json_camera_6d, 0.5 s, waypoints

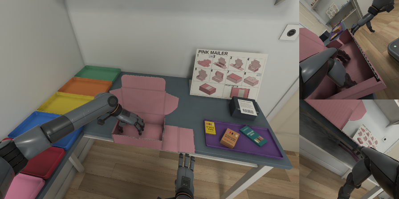R 146 350 665, 14 39 91, 27 -90 34, 96, tips 17 -36 107, 32 130 106, 6 131 107, -20 130 104. L -95 163 733, 1 75 67, -100 -3 5, 80, tips 17 3 123, 28 -94 125, 6 -95 124, -17 -95 121. Base. Head 9 41. Camera 1402, 0 -75 -66
{"right": {"position": [0.146, 0.350, 0.665], "rotation": [-0.954, -0.194, 0.228, 0.265, -0.901, 0.342], "gripper": 0.096, "thumb": [0.017, -0.036, 0.107], "index": [0.032, 0.130, 0.106], "middle": [0.006, 0.131, 0.107], "ring": [-0.020, 0.130, 0.104]}, "left": {"position": [-0.095, 0.163, 0.733], "rotation": [-0.053, 0.666, -0.744, -0.999, -0.028, 0.047], "gripper": 0.080, "thumb": [0.017, 0.003, 0.123], "index": [0.028, -0.094, 0.125], "middle": [0.006, -0.095, 0.124], "ring": [-0.017, -0.095, 0.121]}, "base": [0.000, 0.000, 0.000], "head": [0.150, 0.720]}

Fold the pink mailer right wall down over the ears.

{"right": {"position": [0.149, 0.350, 0.681], "rotation": [-0.957, -0.186, 0.222, 0.226, -0.959, 0.169], "gripper": 0.096, "thumb": [0.017, -0.037, 0.107], "index": [0.032, 0.130, 0.106], "middle": [0.006, 0.131, 0.108], "ring": [-0.020, 0.130, 0.104]}, "left": {"position": [-0.097, 0.173, 0.741], "rotation": [-0.053, 0.657, -0.752, -0.999, -0.036, 0.039], "gripper": 0.078, "thumb": [0.017, 0.000, 0.124], "index": [0.028, -0.095, 0.125], "middle": [0.006, -0.094, 0.125], "ring": [-0.017, -0.095, 0.121]}, "base": [0.000, 0.000, 0.000], "head": [0.151, 0.720]}
